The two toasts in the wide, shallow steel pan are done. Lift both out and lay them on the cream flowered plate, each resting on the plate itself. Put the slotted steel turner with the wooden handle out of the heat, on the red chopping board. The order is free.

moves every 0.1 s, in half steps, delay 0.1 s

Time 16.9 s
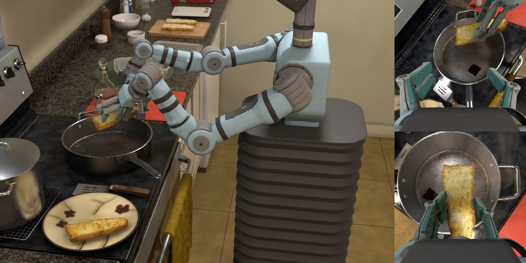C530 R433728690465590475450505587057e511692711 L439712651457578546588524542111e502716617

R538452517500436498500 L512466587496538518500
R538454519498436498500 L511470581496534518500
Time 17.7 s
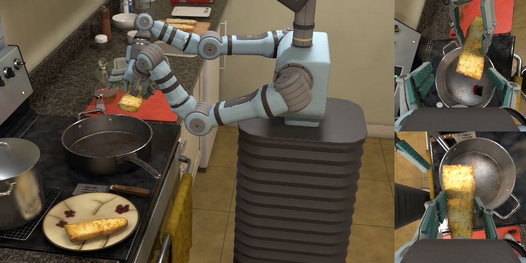C530 R446713698491589454403503525057e508683723 L442704675462573556590542507111e501710636

R502500500500498498500
R502500500 L502500500
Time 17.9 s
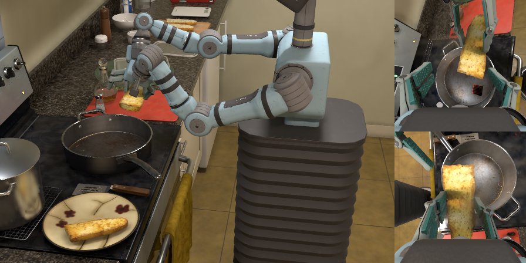C530 R446713698492588454403503523057e508682724 L442704675462573556590542507111e501710636

hold
L502500502500500498500
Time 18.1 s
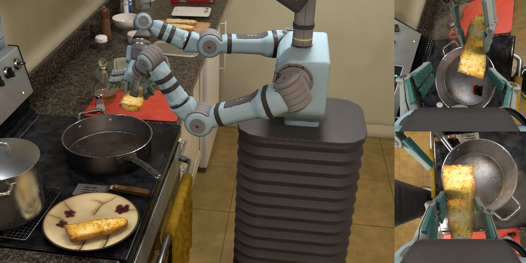C530 R446713698493588454403504523057e508681724 L442704675462573556590542507111e501710636

L505504506501506492500
L509510513503516486500
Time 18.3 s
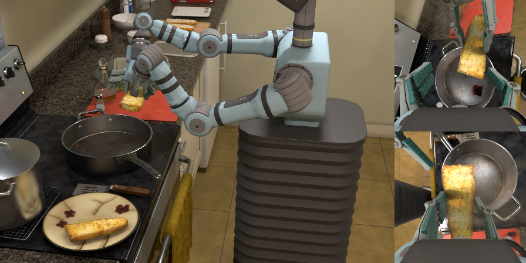C530 R447713698493588454403504523057e508681724 L442704675463574557591541506111e501710636

L510516523502524480500
L509520529500528476500
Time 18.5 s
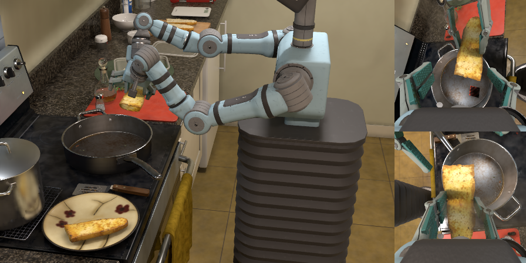C530 R447713698492588454403504523057e508681724 L443706677472575560594535500111e500708635

L507520530494526474500
L504520526488522477500
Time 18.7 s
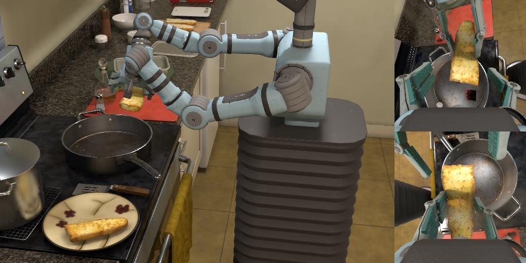C530 R446713698492588454403504523057e508681724 L444708681486578561596526490111e499704635

L504524520486514479500
L503528514484506481500
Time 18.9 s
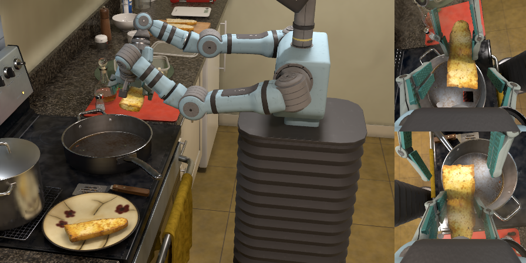C530 R446713698492588454403504523057e508681724 L444711683498581558597516481111e497697637

L501530506487498487500
L496526502491494493460
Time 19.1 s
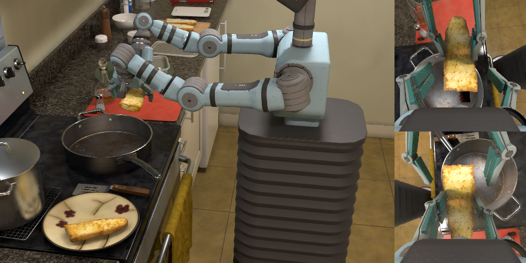C530 R446713698492588454403504523057e508681724 L444714685505584554597508479111e496690638

L496516500496496498460
L498504498498498500460
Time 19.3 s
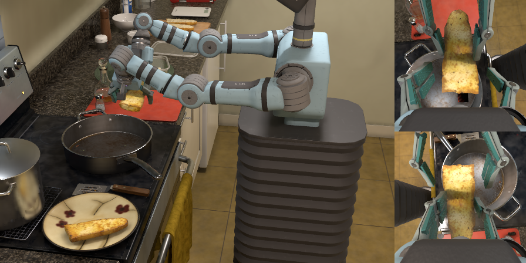C530 R446713698492588454403504523057e508681724 L444717685506585552598505480104e496688639

L500500500500498500463
hold
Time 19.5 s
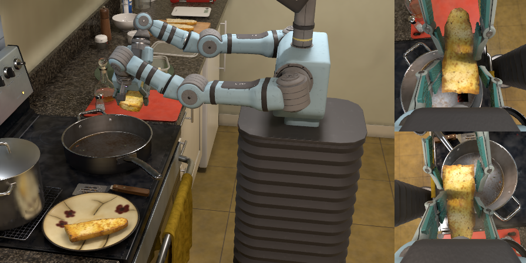C530 R446713698493588454403504523057e508681724 L444717685506586551598505481068e496688639

hold
hold
L500500500500500500496
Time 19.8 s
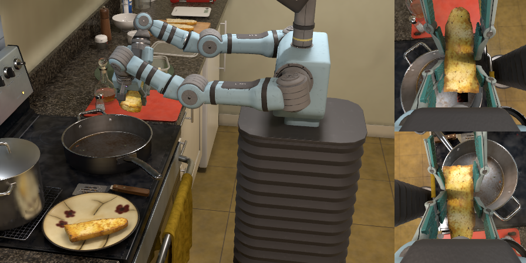C530 R447713698493588454403504523056e508681724 L444717685506585552598505481063e496689639

hold
hold
R500500500500500500534 L502500500
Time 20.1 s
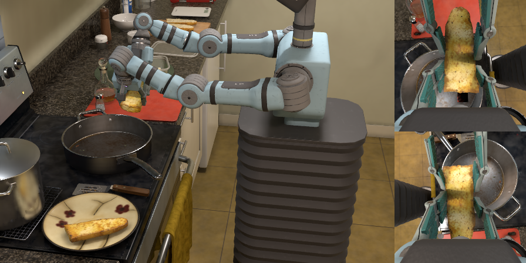C530 R446713698493588454403504523056e508681724 L444717685506585552598505481063e496688639

hold
hold
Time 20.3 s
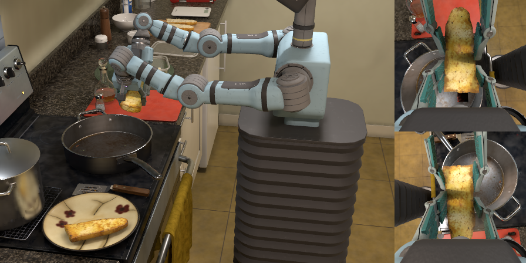C530 R446713698493588454403504523058e508681724 L444717685506585552598505481063e496689639

hold
hold
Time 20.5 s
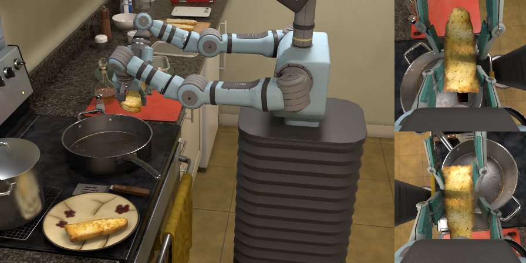C530 R446713698493588454403504523085e508681724 L444717685506585552598505481063e496689639

hold
R502496502
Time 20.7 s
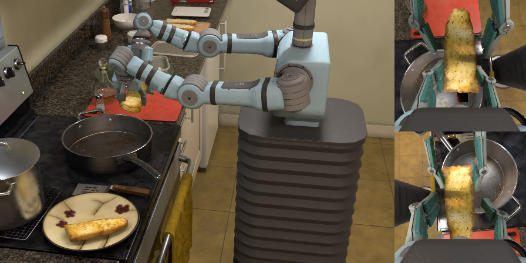C530 R446713698493588454403504523091e508681724 L444717685506585552598505481063e496689639

R503480510
R504464518 L500500498
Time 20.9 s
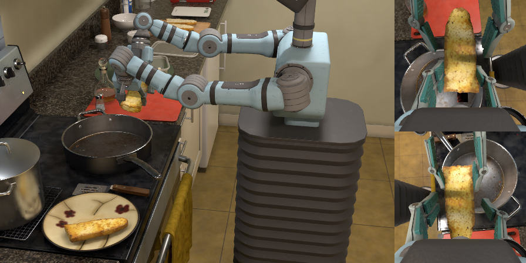C530 R447712698493588454403504523091e508681724 L444717685506585552598505481063e496689639

R504462520494504505500 L497500484500490500500
R502470518487510509489 L493500467502478498500
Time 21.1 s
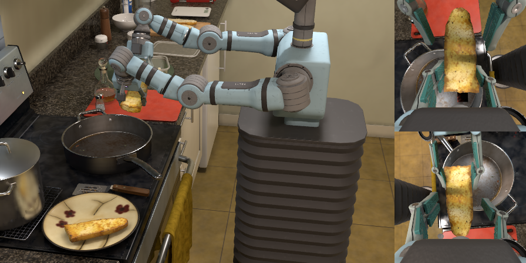C530 R447708701492588454403503523091e508678725 L444717684505585552598505482063e496689639

R501492510477520512500 L487506445501464494500
R504512504471528513475 L481514425501454490500
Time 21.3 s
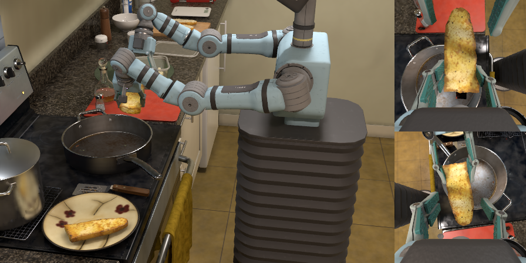C530 R447705702485585449404501528083e509683727 L443717680500585552600504493063e496693637

R520524504471536513500 L478520416501448488500
R537526507475540512487 L480524411499442486500
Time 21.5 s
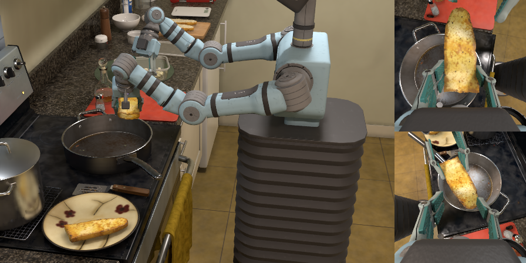C530 R448707703475578443408499540065e510694729 L441719671494585552599501511062e497699633

R549530508479542510500 L483526403499440484500
R555532507483540508500 L485526399497440486500
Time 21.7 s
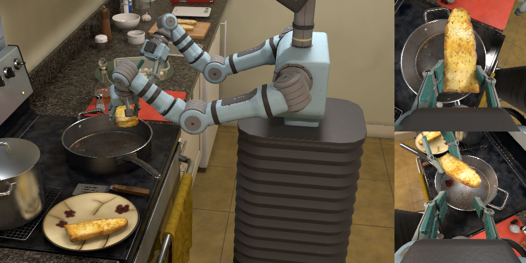C530 R452710704461572442416498554058e515709731 L438721662487586550595496532062e497704628

R553532507488534505500 L487526399495440486500
R547530506492528503500 L489524401493440487500
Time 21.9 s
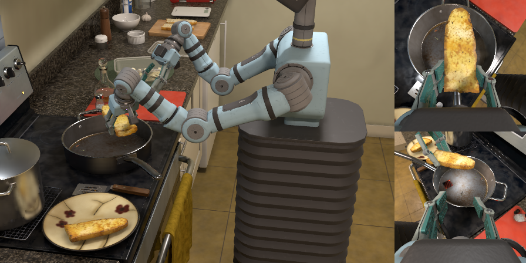C530 R458713705450567445425499567058e521720730 L437724651481587546585491552062e498708622

R526520504494516501500 L487524401491442489500
R508508501498504498500 L483526401491442491500
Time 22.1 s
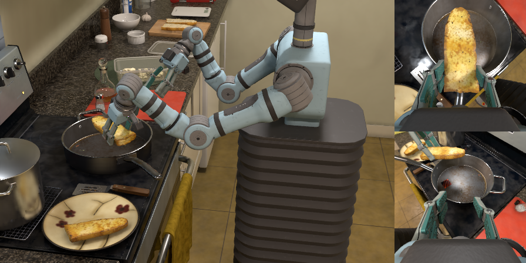C530 R463716706443565449432499574058e527728729 L436727641476589539571489569062e500711616

L485528399491440493500
L491528398490440497500
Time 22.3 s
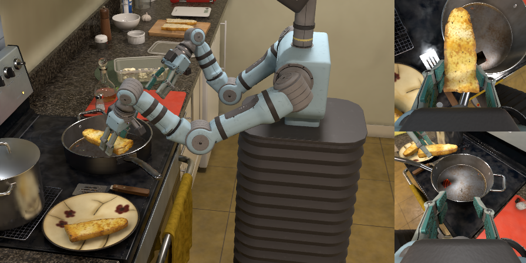C530 R463716706443565449433500574058e528729729 L434730630471591531555489583062e501712612

L493532400490442499500
L491536402490442503500
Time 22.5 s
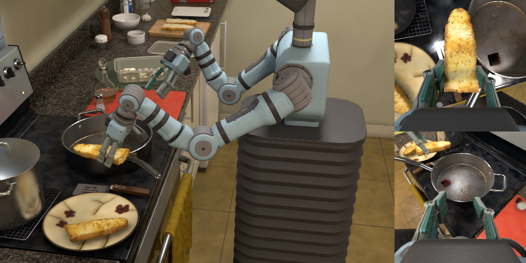C530 R463716706444565449433500574058e528729729 L434733619466592521535491593062e503715607

L489538405490442505500
R502500500 L492538408491444509500
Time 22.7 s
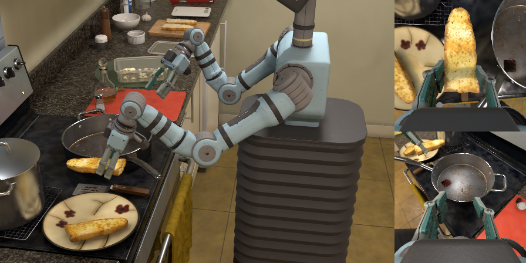C530 R463716706444565449432500574058e528729729 L433737609462592511515494599062e505717603

L494542416491450511500
L495546426493456511500
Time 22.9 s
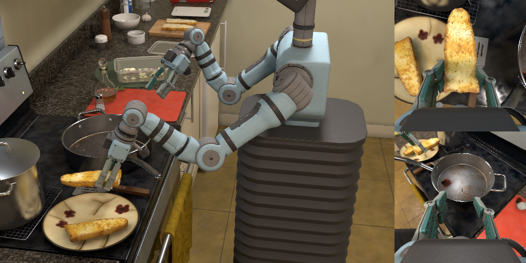C530 R463716706444565449432500574058e528729729 L432741600459591501496497600062e507719600

L497550442495464509500
L496548460494472505500
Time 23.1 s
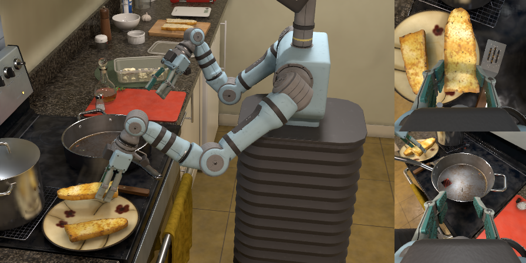C530 R463716706444565449432500574058e528729729 L431746592456590493481499598062e510722597

L494540480494484503500
L495532494498492500528
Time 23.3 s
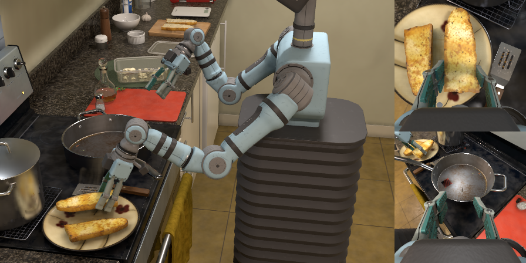C530 R463716706444565449432500574058e528729729 L431751588456589487472500596062e512724597

L498518500
hold
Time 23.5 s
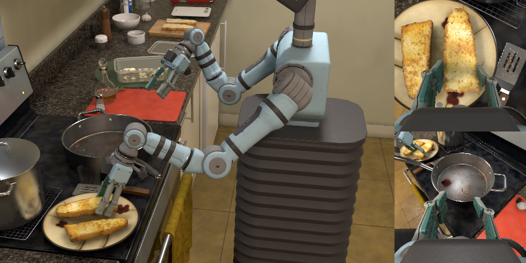C530 R463716706444565449432500574058e528729729 L430754588457589486471500596071e512725598

hold
hold
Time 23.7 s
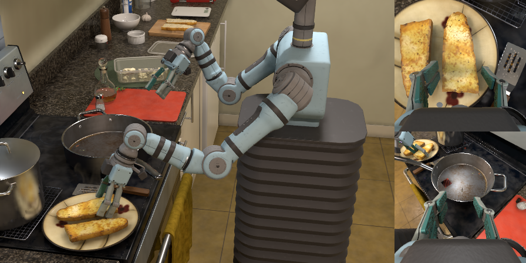C530 R463716706444565449432500574058e528729729 L430754588457589486470500596091e512725598

hold
L500482504496502498500
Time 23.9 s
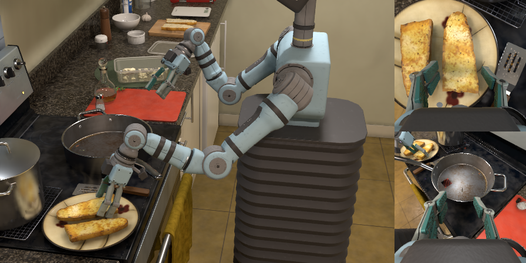C530 R463716706444565449432500574058e528729729 L430754588457589486470500596090e512725598

L503464506492506497500
L505452514491510495500
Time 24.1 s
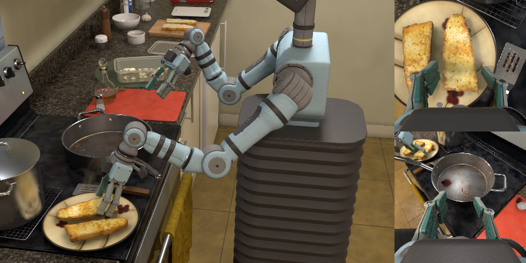C530 R463716706444565449432500574058e528729729 L431752589457589485472502596091e512725598

L510450525491516493480
L516456547489526489500
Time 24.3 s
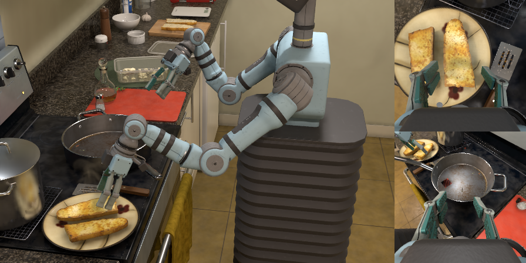C530 R463716706444565449432500574058e528729729 L431747590458589484476506597090e510723599

L522470564489534485460
L525486572493536487467
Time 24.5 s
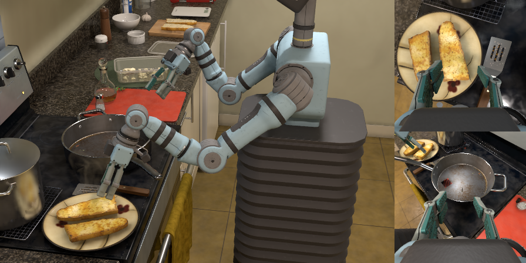C530 R463716706444565449432500574058e528729729 L433742596460590485487511599066e509722602

L525496572497534488500
L522506566499532490500
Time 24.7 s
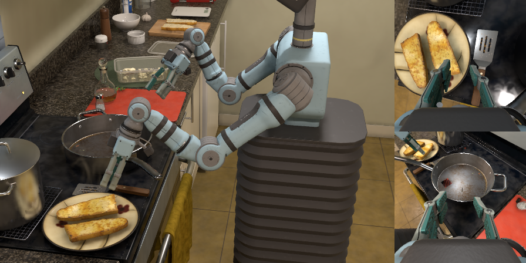C530 R463716706444565449432500574058e528729729 L436741604462592487500514599042e508723607

L519508554499526492500
L511506533500516496500
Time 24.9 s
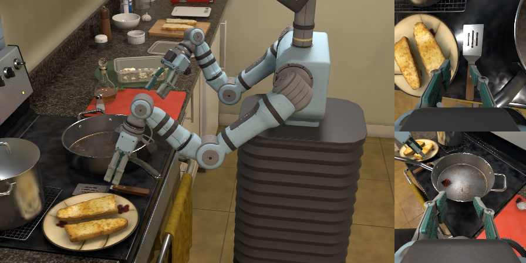C530 R463716706444565449432500574058e528729729 L438742610464593491512514598042e508724611

hold
hold
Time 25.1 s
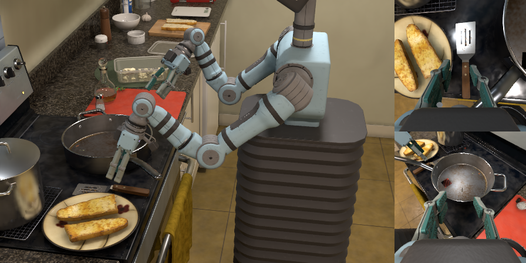C530 R463716706444565449432500574058e528729729 L439743613464593492516515598042e509725613

hold
L494504505507498489500
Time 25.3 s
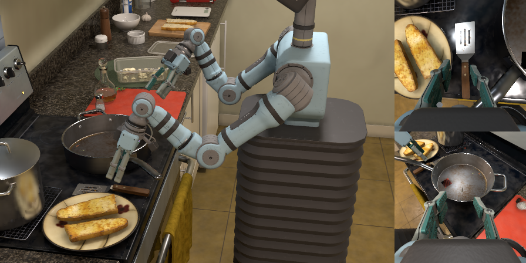C530 R463716706444565449432500574058e528729729 L439743613464593492516514598042e509725613

R500500500 L487508509512494479500
L487512511511492469500
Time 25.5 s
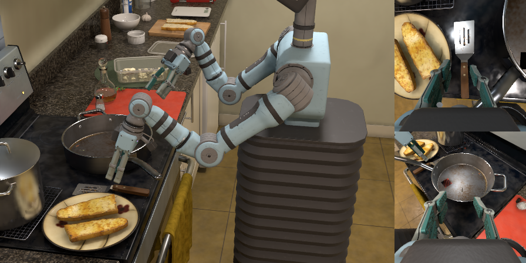C530 R463716706444565449432500574058e528729729 L438743614469595495516510598042e507724613

L493520511507492463500
L503530510501494464500
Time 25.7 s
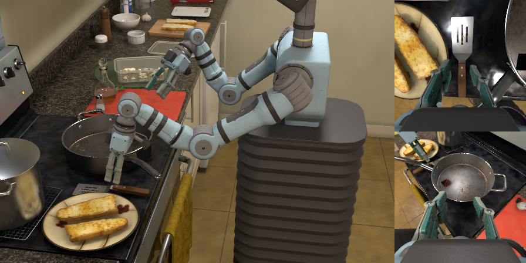C530 R463716706444565449433500574058e528729729 L436745615482598498514505599042e503718614

L513536507495498470500
L518538500494504482500
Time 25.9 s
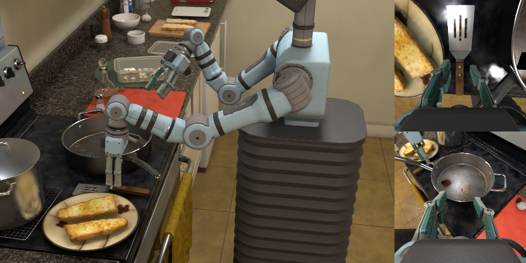C530 R463716706444565449433500574058e528729729 L437749616495600498512503599042e499710616

L520536494493506493500
L520532494492506501500
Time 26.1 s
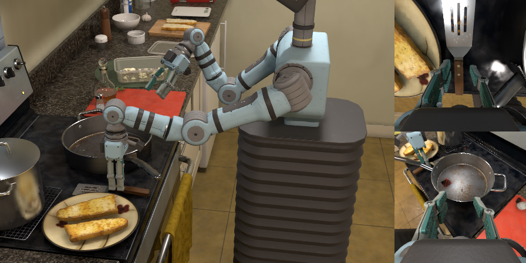C530 R463716706444565449432500574058e528729729 L439754615501600495514504599042e498708617

L518524494494506503464
L512516497496504502500
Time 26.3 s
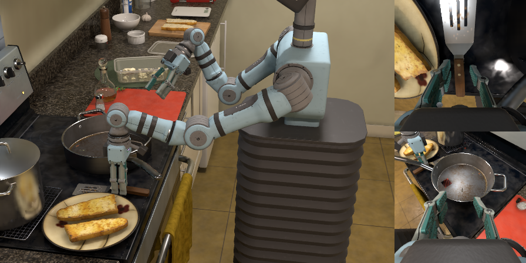C530 R463716706444565449432500574058e528729729 L441757615500600493516507598042e500712617

hold
hold
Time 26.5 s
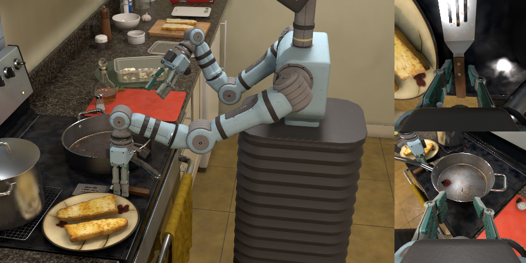C530 R463716706444565449432500574058e528729729 L442758615500600492518508598027e502715617

hold
hold
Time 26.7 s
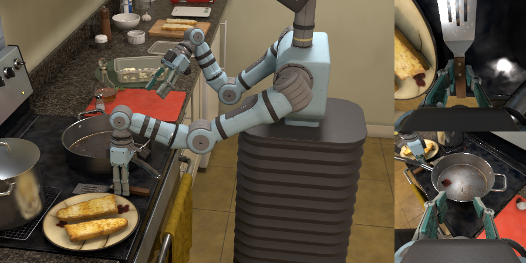C530 R463716706444565449432500574058e528729729 L442758615500600492518508598022e502715617

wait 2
L494480503500504500500
L485460507500508500500
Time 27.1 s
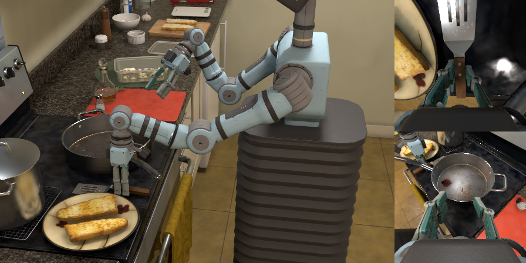C530 R463716706444565449432500574058e528729729 L442758615500600492518508598022e502715617

L463444513500520498500
L449434517500528498500
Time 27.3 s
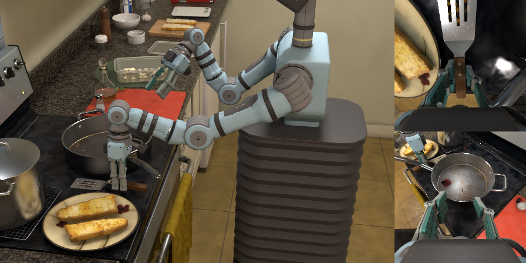C530 R463716706444565449432500574058e528729729 L439753616500600492522508597022e500712618

L459420516500524500500
L475410512498514502500
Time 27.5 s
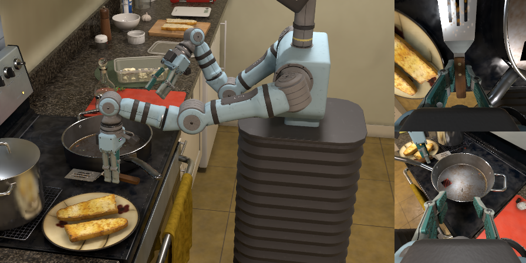C530 R463716706444565449433500574058e528729729 L434746617501600492533507594022e495700620

L492410521498500504500
L503418536501484506500
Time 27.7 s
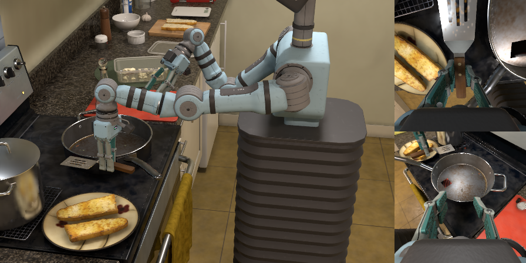C530 R463716706444565449432500574058e528729729 L432736619499600491536508593022e493689621

L510440563501468506500
L516462591502454504500
